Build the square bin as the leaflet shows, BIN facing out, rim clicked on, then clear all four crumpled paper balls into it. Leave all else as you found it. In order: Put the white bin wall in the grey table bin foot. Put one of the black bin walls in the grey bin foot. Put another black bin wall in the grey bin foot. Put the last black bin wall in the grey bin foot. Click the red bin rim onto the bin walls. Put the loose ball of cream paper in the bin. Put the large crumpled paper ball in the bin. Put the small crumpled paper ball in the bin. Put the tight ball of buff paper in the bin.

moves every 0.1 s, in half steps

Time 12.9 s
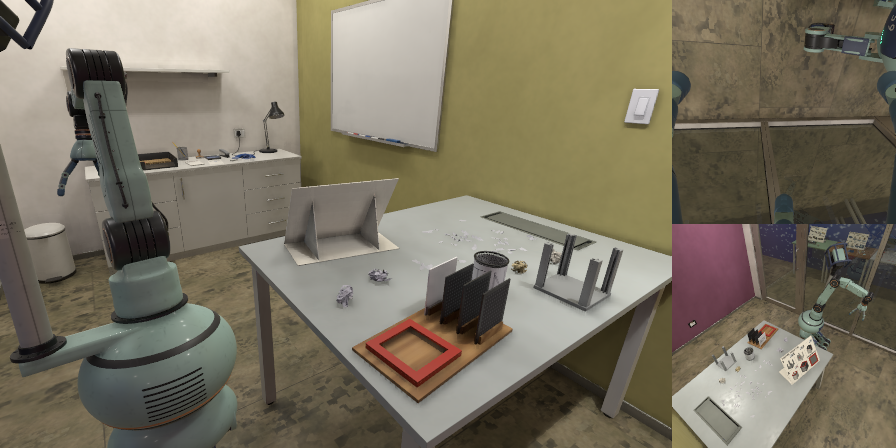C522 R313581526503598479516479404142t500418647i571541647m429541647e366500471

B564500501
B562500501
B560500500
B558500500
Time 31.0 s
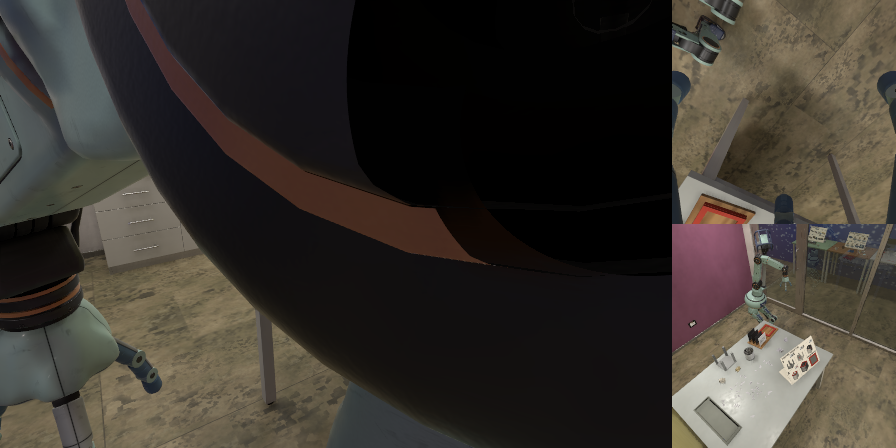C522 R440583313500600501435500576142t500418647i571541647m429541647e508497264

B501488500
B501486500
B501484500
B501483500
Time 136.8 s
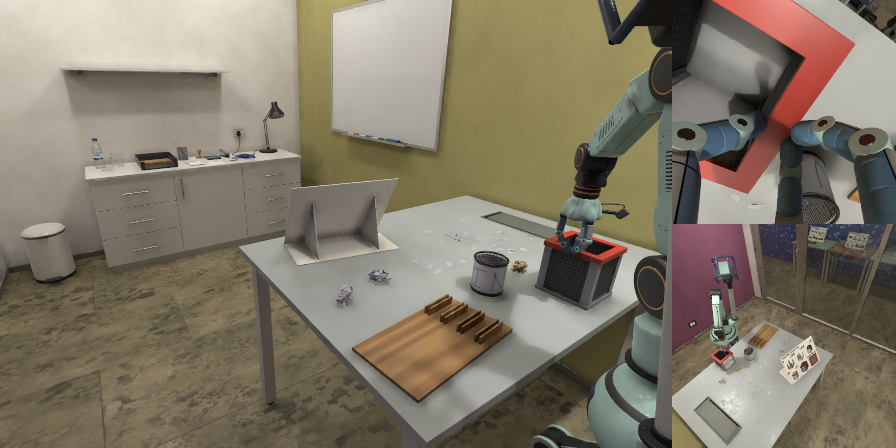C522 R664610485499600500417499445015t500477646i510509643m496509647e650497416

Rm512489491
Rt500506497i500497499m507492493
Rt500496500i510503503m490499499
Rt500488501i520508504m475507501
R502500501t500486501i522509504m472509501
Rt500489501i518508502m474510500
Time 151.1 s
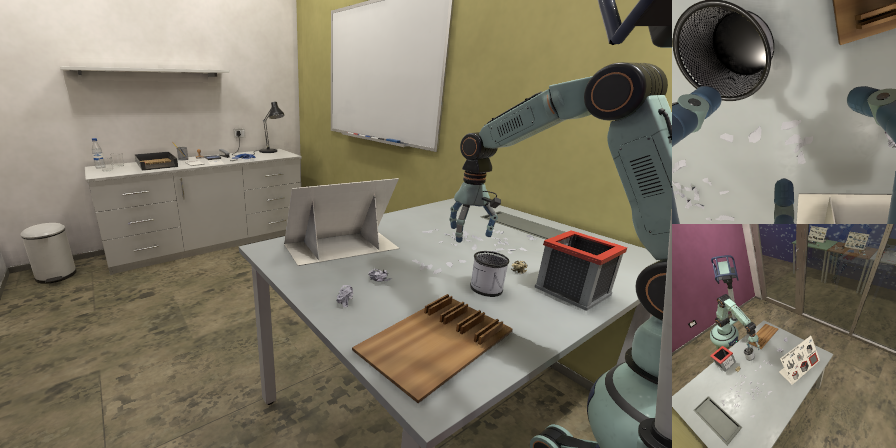C522 R594606505500600500401500514104t500440647i552530647m448530647e636506436

R397514513499506502500
R397514513500508500500
R398514512502508501500
R397512513501508503500
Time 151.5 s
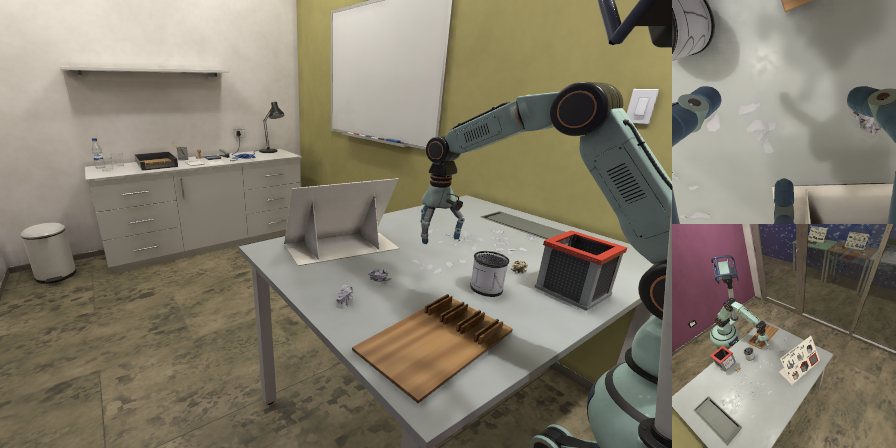C522 R571609507501600500402501520104t500440647i552530647m448530647e624515443

R395512514501508503500
R392514514501506503500
R394514511501506503500
R400516510502508501500
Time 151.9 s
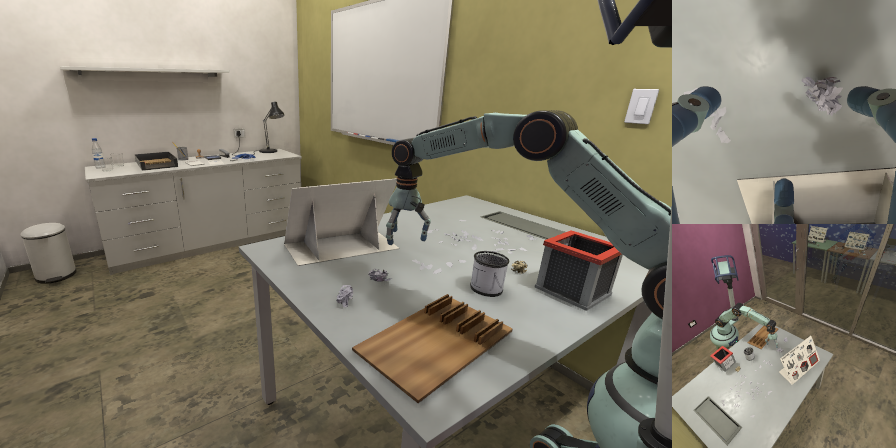C522 R548611510500600500403500525104t500440647i552530647m448530647e610528450

R417526509502506501500
R438534507501504503500
R461540505
R478542504500502500500
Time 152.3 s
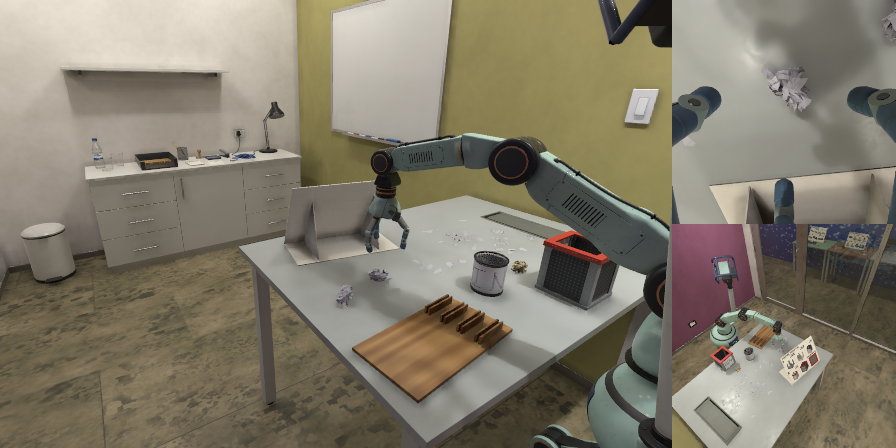C522 R535619511500600500404500528104t500440647i552530647m448530647e600543454

R489538502
R496532499
R500518500
hold
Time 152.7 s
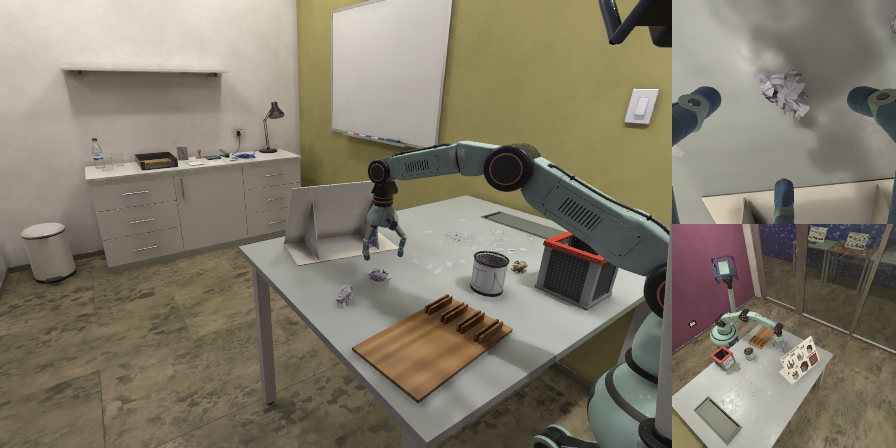C522 R534625511500600500404500528104t500440647i552530647m448530647e598546455

hold
hold
R501508498500498500500t500505500i496497500m504498500
R499518497500494500500
R499528497500490500500t500502500i499500500m500499500
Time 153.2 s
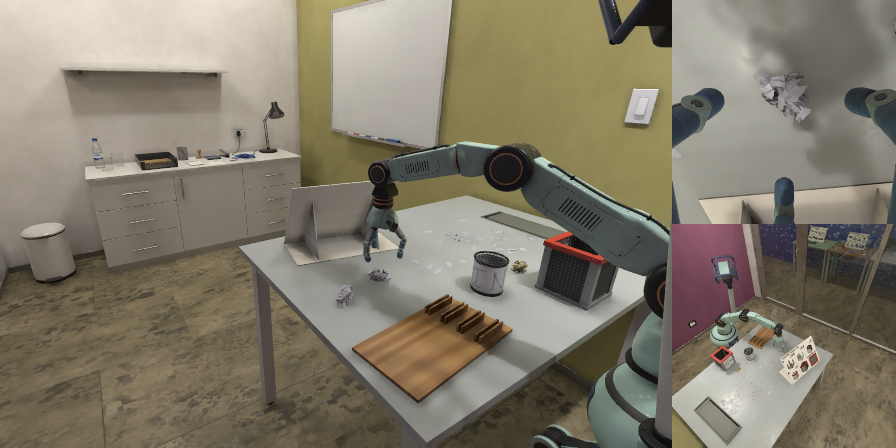C522 R534627511500600500404500526098t500444647i549528647m451529647e598547455

R499538497502488501500t500503500i496498500m504497500
R499552497500486500500t500501500i498499500m501499500
R497558498500484500500i495497500m504498500
R498556499500484500500i500499500m500501500
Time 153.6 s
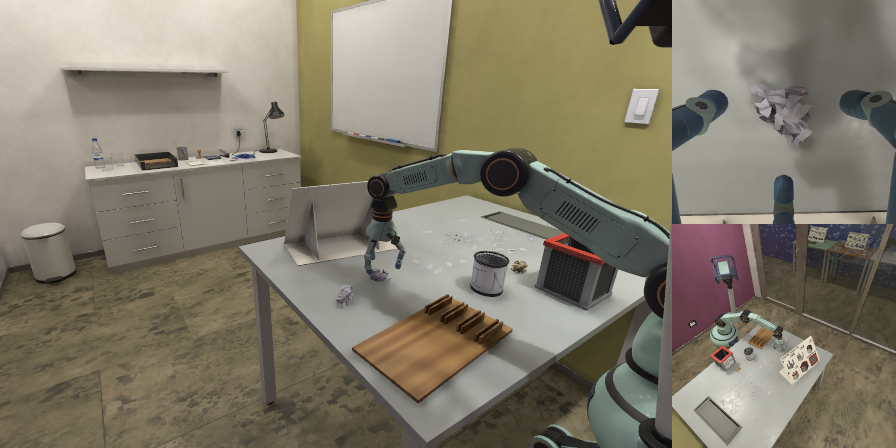C522 R534637511500600500401500516093t500445647i547527647m453527647e597550456

R501544498500488500500t500502500i496498500m505498500
R501532498500492500500t500501500i502501500m499500500
R498522499502492501500
R498512499t500499500
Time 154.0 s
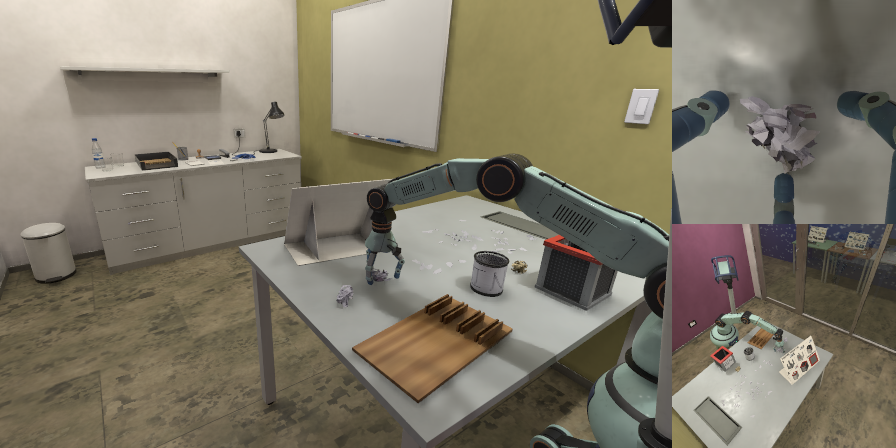C522 R534645510500600501400500508091t500446647i546527647m454526647e596553456

R500504500i501501500m499501500
hold
hold
Rt500505500i496498500m504498500
hold
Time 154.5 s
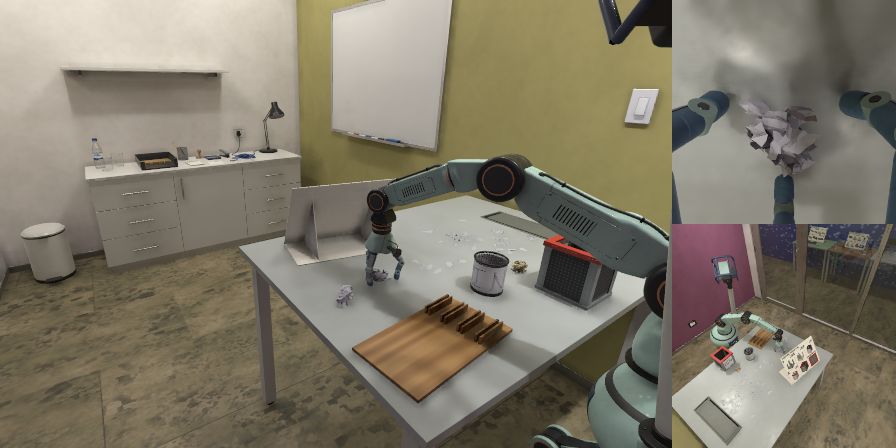C522 R534645510500600501400500507089t500448647i546527647m455526647e596553456

Ri496497500
Rt500505500i496497500m504498500
Ri496497500m504498500
Rt500505500i496498500m504497500
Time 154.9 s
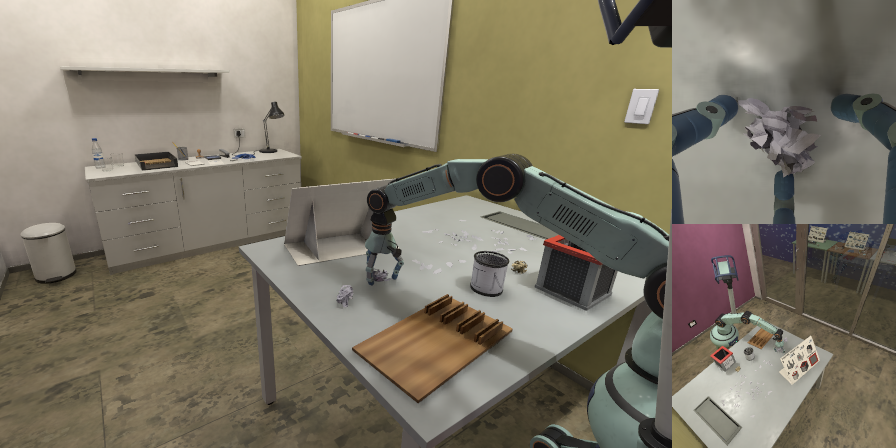C522 R534645510500600501400500507078t500453647i541523647m459524647e596553456

Rt500505500i495498500m504497500
Rt500505500i496498500m504497500
Rt500505500i496498500m505498500
Rt500505500i496497500m505498500
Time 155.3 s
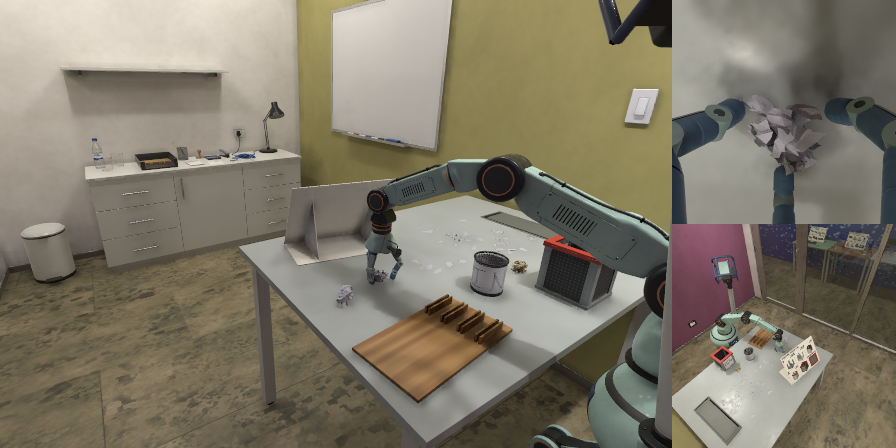C522 R534645510500600501400500507067t500459647i537521647m464521647e596553456

Rt500505500i496497500m505498500
Rt500506500i496497500m505497500
Rt500506500i495498500m505497500
Rt500501500i499500500m501499500
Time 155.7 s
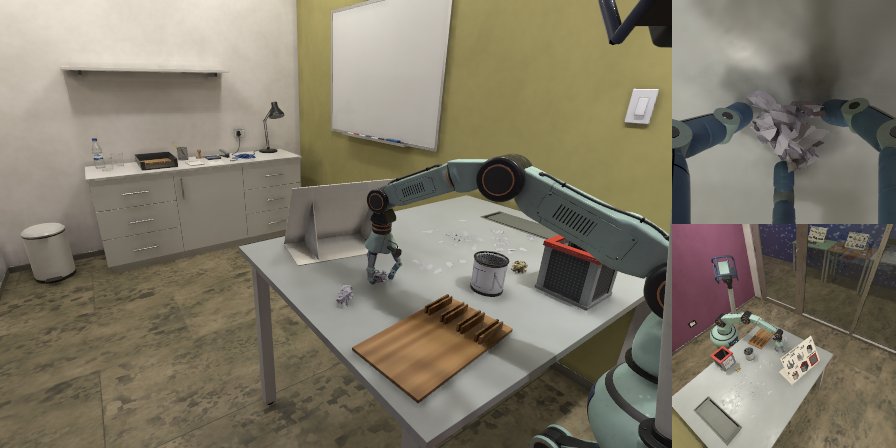C522 R534645510500600501400500507058t500465647i534520647m468518647e596553456

Rt500503499i494497499m505498499
Ri494496498
R500494500t500504499i493495499m505498499
R500486500t500504499i494496499
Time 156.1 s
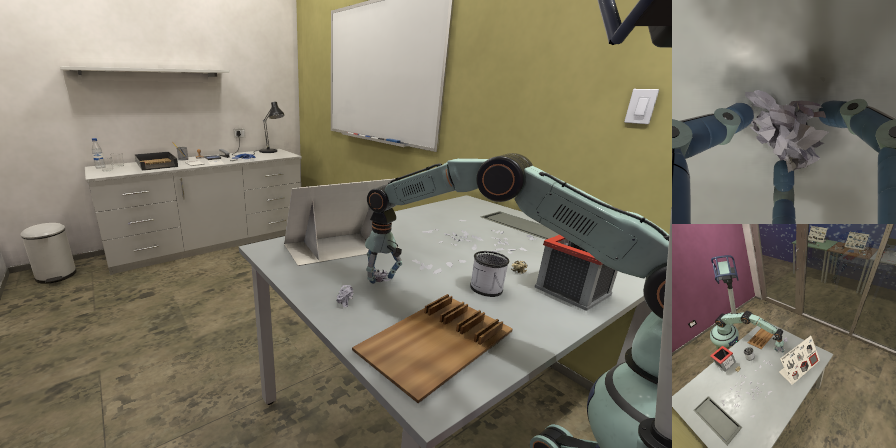C522 R534644510500600501400500507056t500465647i533519647m469518647e596553456

R503478499i495496499
R504472498
R504464498
R503460499
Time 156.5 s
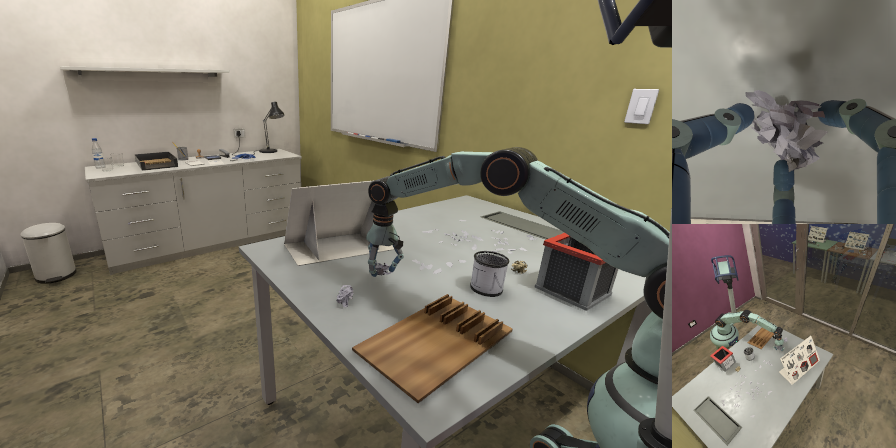C522 R535638510500600501400500507055t500466647i533518647m470517647e597549455

R502462501
R500470500498500499500
R500478500
R500484500
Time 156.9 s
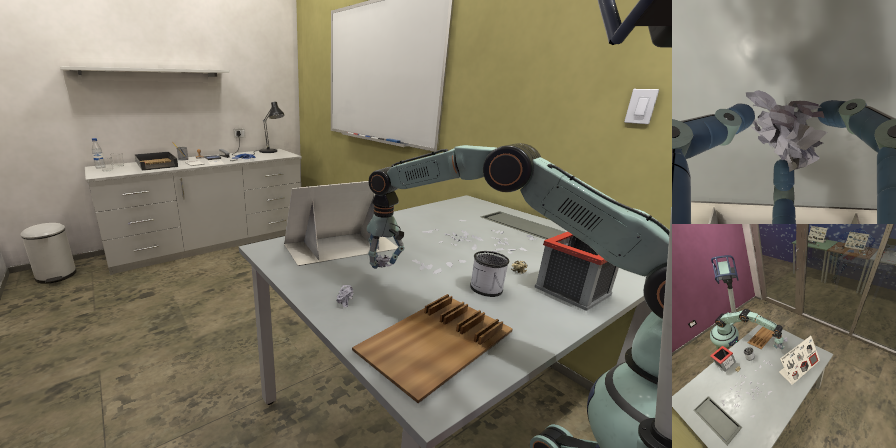C522 R535631510500600500400500507054t500466646i532518647m470517647e598547455

R500490500
Ri495497499m504500499
hold
hold
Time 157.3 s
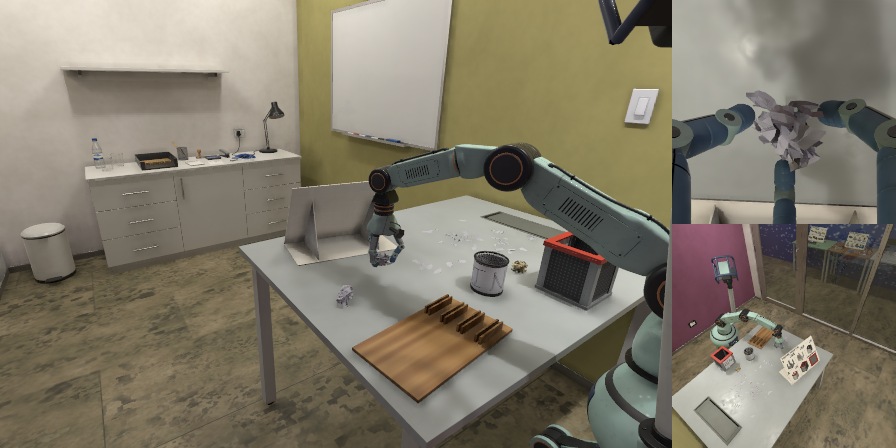C522 R535631510500600500400500507054t500467646i532518647m471518647e598546454

R507490500
R516480498
R524472497
R531464497
